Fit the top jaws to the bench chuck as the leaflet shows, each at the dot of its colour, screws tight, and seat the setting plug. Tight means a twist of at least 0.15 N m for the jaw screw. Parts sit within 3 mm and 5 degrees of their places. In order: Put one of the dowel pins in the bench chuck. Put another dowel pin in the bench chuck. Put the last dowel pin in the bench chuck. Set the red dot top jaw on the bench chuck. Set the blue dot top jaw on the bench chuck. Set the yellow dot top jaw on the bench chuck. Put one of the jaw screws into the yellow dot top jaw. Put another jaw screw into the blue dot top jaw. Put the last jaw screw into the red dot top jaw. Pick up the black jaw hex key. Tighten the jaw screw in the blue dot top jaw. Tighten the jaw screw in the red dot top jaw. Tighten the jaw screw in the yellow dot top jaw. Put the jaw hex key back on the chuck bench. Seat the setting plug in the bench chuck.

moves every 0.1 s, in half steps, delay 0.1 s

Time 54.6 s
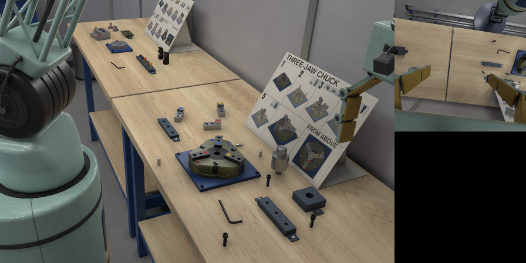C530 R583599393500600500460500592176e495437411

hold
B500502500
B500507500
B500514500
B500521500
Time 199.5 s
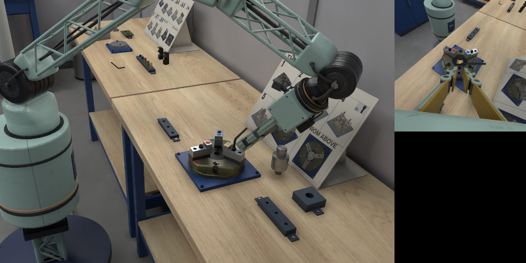C530 R541649495445575537558501582020e488541507

R481516515504480512500
R481514512
R487506509
R494502501
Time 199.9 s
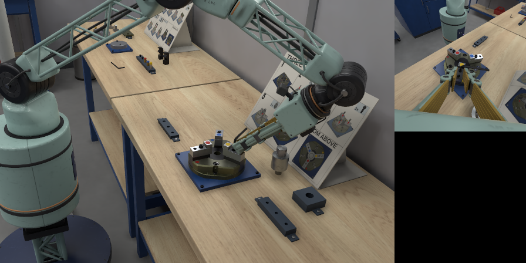C530 R538652498437571532547502588020e491543510

hold
hold
R500500500500500500480
hold
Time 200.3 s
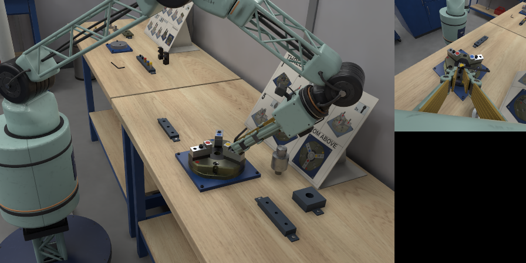C530 R538652498437571532547503588020e491543510

hold
hold
hold
R500500500
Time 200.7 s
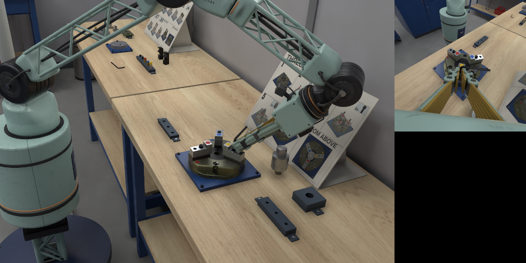C530 R538652498437571532547503588005e491543510

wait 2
R500496500
R500492500
R500488500
R500484500
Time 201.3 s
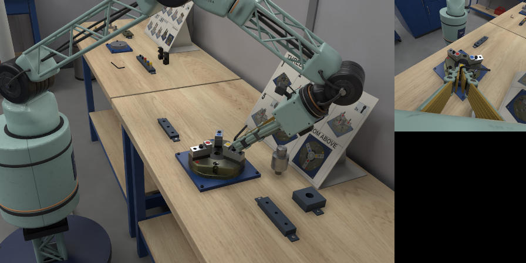C530 R538651498437571532547503588005e491542510

R500476500
R499468498
R488464495497496495500
R477468490494494489500
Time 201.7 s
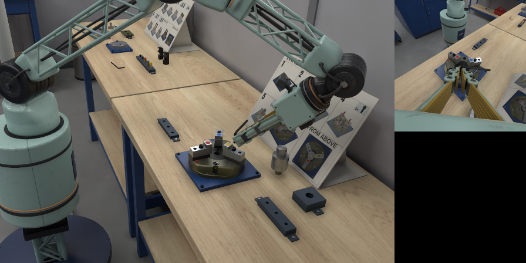C530 R537645497437572531547502588005e488539511

R459476483490490480500
R450488474488486472500
R440492471486484469500
R436494468484482465500
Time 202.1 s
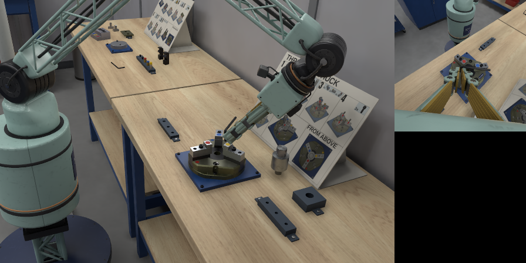C530 R527643493448582521539501592005e474520515

R437496470483482464500
R437498470485482463500
R442500467486482464500
R448498464488482464500
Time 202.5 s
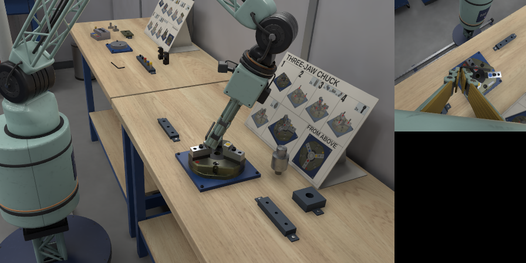C530 R514643486468594508528501596005e451499520

R459498465490484464500
R466500461490484464500
R479502459492484463500
R486500456493482465500
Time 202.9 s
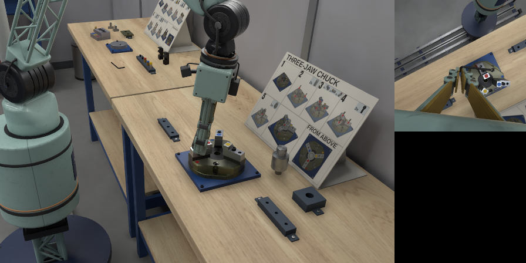C530 R507644478493600500516501599005e431488523

R498500454495482464500
R511502452497484463500
R522502448498484465500
R534502444499484464500
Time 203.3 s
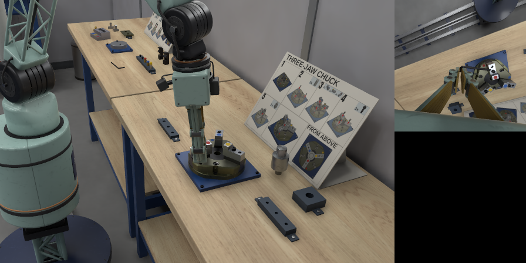C530 R508644468517598499504501600005e420484521

R541504445500486466500
R545506447501488468500
R549508452500488470500
R547514455500488470500
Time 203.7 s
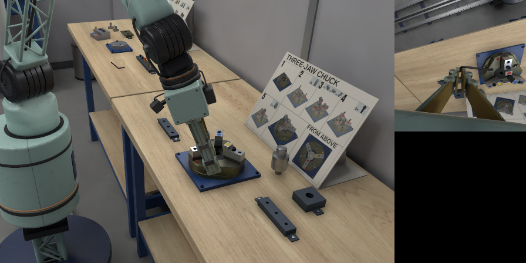C530 R517645458537593502494500600005e420486512

R544520459503488471500
R539526462503488471500
R537538467505488470500
R534548471505488470500
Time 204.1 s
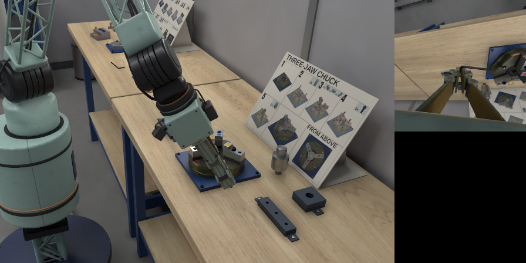C530 R524651450552585508485500599005e424492500

R529560474505488470500
R524578481506488472500
R516584487505490475500
R511570494504494482500
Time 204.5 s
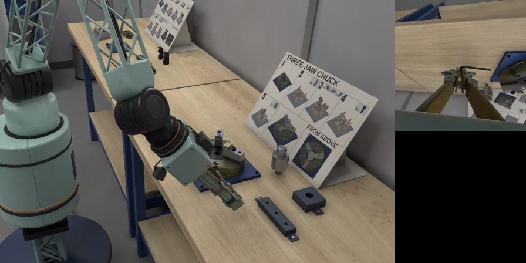C530 R529666445565574516477500597005e431505482

R504544498503498489500
R503526501
R501518502
R501510502
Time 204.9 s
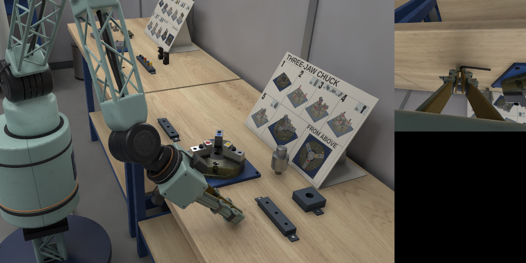C530 R529673445568571517476500597005e433511476

hold
hold
hold
R501500502499498498516
hold
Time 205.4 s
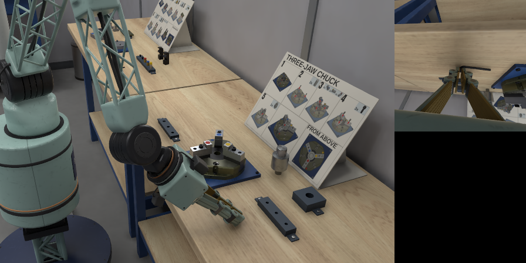C530 R529673445568571517475500597005e434511476

R500502500
hold
hold
R500502500
R502494504501500502500
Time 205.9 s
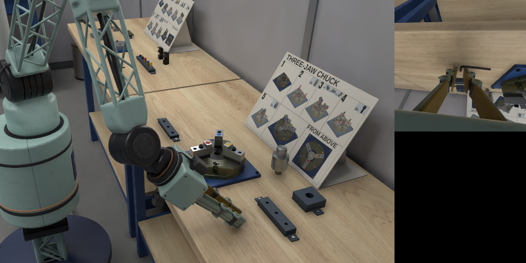C530 R529673445569570518475500597022e434511475

R505480513500500504500
R511464535497498511528
R521456566493496522500
R531458585492494529500
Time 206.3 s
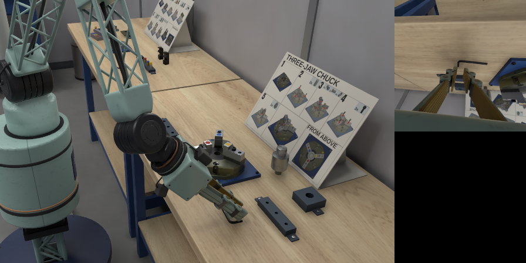C530 R531667452563576517473500596023e434505485

R533462589491494530500
R531468581491494530500
R533470575492494527500
R537472571493494526500
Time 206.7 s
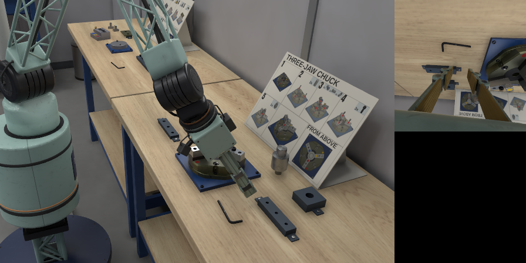C530 R538660469546588514470500595050e437497504

R541472566492494524500
R548472565492494524500
R552472565492494527500
R562470567491492530500
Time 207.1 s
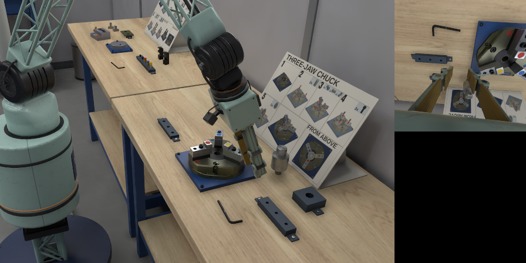C530 R547654483529595511466500594050e444497517

R573468566489492531500
R579468565489494531500
R579474565488494529500
R564488553490494523500
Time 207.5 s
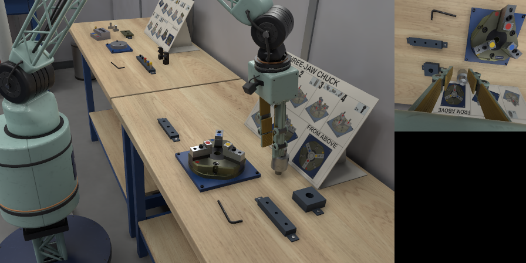C530 R562647497507600503461500592050e459504527

R544506536494496514500
R520514517498498505500
R506514508501500502500
hold
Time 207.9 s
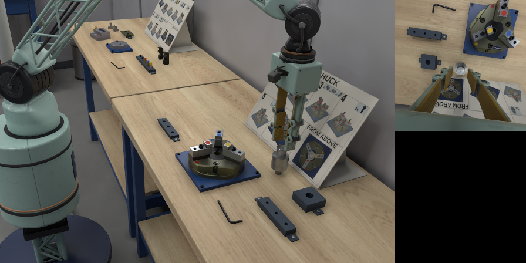C530 R568649502499600500460500592050e468510530

R500502500
hold
hold
R500502500
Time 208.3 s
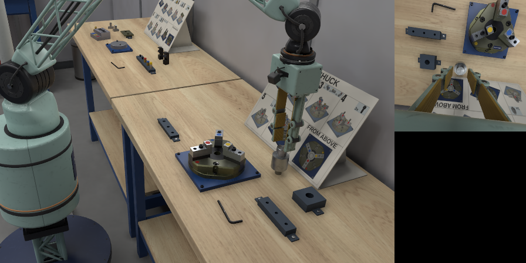C530 R568649502500600500460500592050e468510530

R499508498
R497518499
R498524501
R500526500
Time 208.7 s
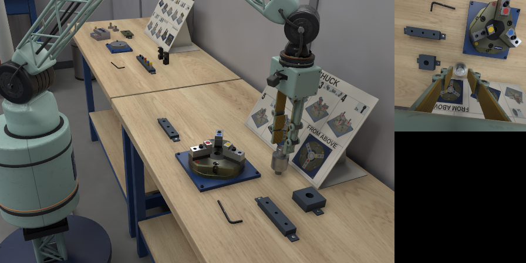C530 R568652502500600500460500592050e469511530

R502522499
R500514500500500500460
R500506500499500498460
R500504500499500498460
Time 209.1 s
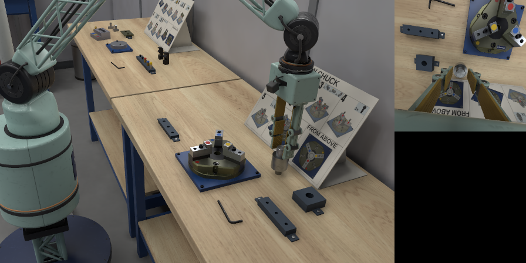C530 R568655501500600500460500592041e470512530

R500502500500500500460
hold
hold
hold
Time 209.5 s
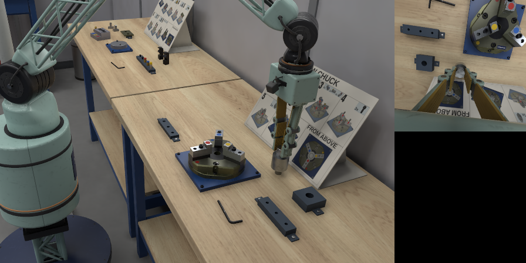C530 R568655501500600500460500592029e470512530

hold
R496482500
R488462502
R463434506
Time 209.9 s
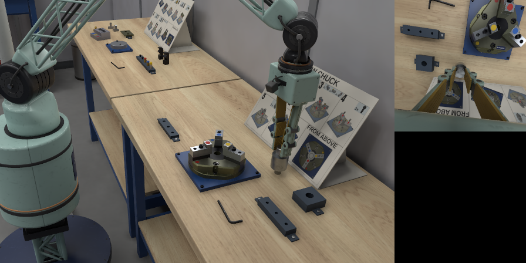C530 R567653502500600500460500592029e468510530

R438414510
R414412513
R408422514
R405434516
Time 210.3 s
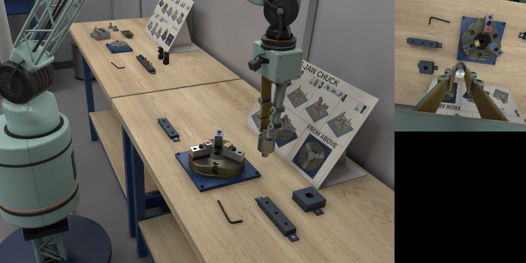C530 R552638504502600499460501592029e451496534

R403436517
R400442516
R400454516
R411490515
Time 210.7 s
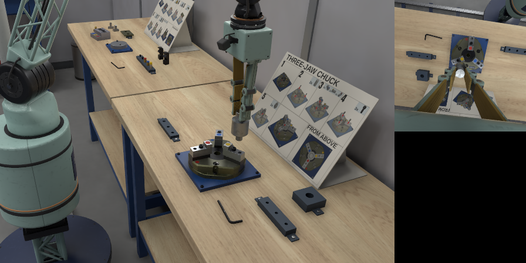C530 R531627507502600500460501592029e431485539

R430526512
R460546505
R485538501
R500520500
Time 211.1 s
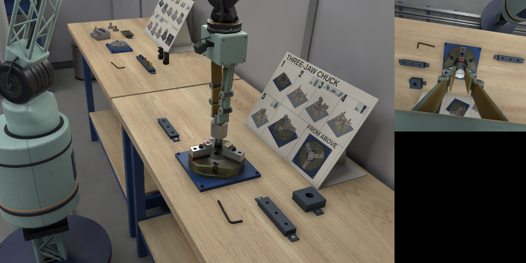C530 R521635509501600500460500592029e428483539

R502506499
R500496500
hold
hold
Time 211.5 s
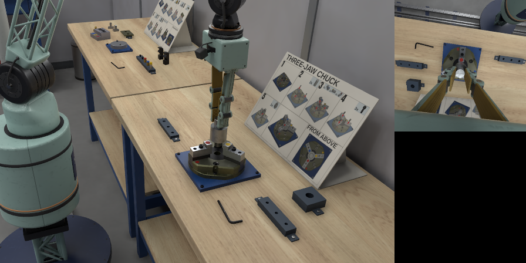C530 R521636509500600500460500592029e429484539

R500496500
hold
hold
hold
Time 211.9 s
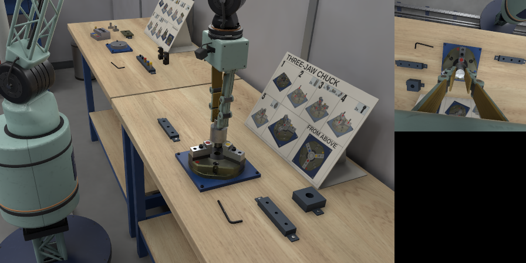C530 R521636509500600500460500592029e429484539

R500496500
R502498499
R502504499
R500508500
R498516501
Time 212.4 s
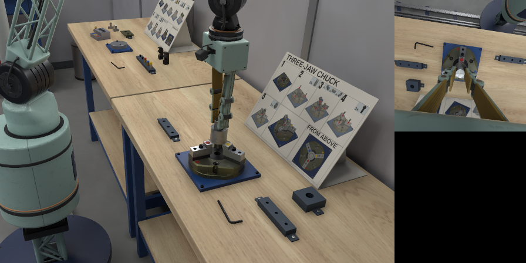C530 R522638509500600500460500592029e431485538

R498518501
R500512500
hold
R500494500
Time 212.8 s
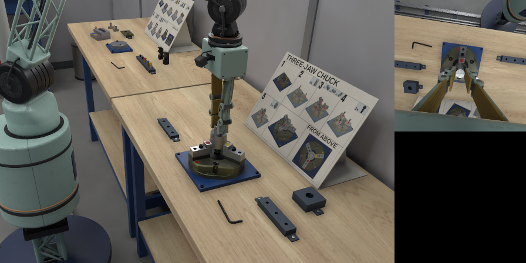C530 R522641509500600500460500592029e432485538

hold
R498496501
R500508500
R500520500
R500528500
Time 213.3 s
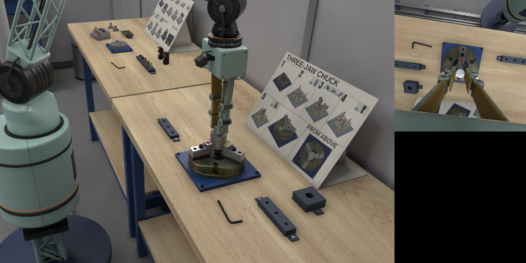C530 R522643509500600500460500592029e433486537

R500526500
R500520500
R500514500
hold
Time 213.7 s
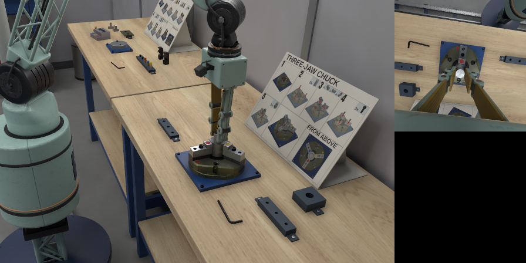C530 R522649509500600500460500592029e436487537

hold
R500500500
R500500500500500500516
hold
R500498500
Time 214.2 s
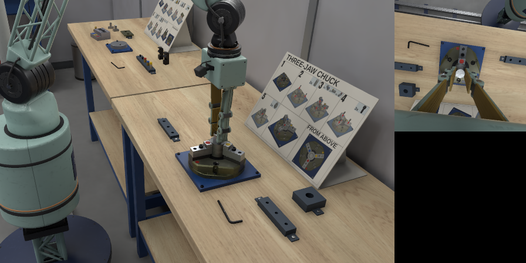C530 R521649509500600500460501592034e436487537

hold
R500496500500500500515
R500480500
R500456500
